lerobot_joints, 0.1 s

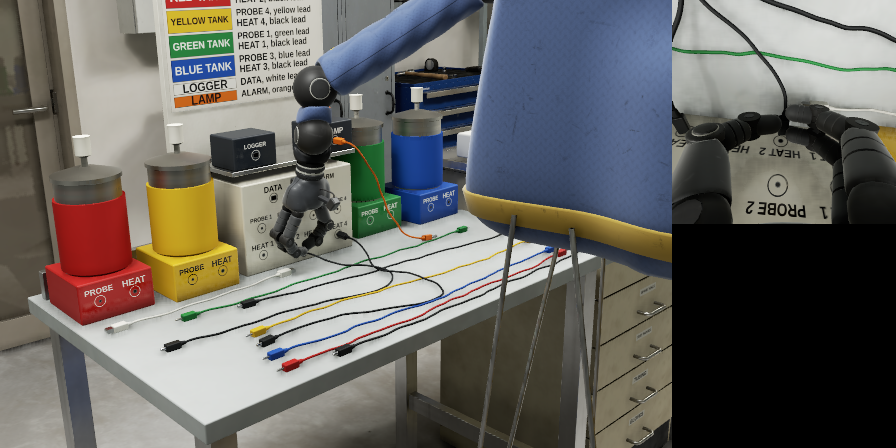R joints 87 39 -117 94 -55 -16 60, 820 -279 43, 22 -4 -98, 12 99 -1, 4, tips 0 -15 158, 15 11 160, -15 13 161. Torso joints 844. Base. Camera -270 896 575, 62 -73 -28, -77 -64 -3
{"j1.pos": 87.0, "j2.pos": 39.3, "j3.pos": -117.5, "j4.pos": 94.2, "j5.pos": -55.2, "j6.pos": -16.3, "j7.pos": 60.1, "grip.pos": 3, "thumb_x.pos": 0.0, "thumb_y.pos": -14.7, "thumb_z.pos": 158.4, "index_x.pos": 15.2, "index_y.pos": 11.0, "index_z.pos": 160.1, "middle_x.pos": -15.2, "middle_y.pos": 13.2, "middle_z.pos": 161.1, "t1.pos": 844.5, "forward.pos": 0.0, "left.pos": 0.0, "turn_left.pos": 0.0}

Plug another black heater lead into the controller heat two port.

{"j1.pos": 86.9, "j2.pos": 39.5, "j3.pos": -117.4, "j4.pos": 94.2, "j5.pos": -54.7, "j6.pos": -16.9, "j7.pos": 59.9, "grip.pos": 0, "thumb_x.pos": 0.0, "thumb_y.pos": -7.6, "thumb_z.pos": 154.4, "index_x.pos": 15.2, "index_y.pos": 5.7, "index_z.pos": 157.0, "middle_x.pos": -15.2, "middle_y.pos": 5.0, "middle_z.pos": 156.8, "t1.pos": 844.4, "forward.pos": 0.0, "left.pos": 0.0, "turn_left.pos": 0.0}
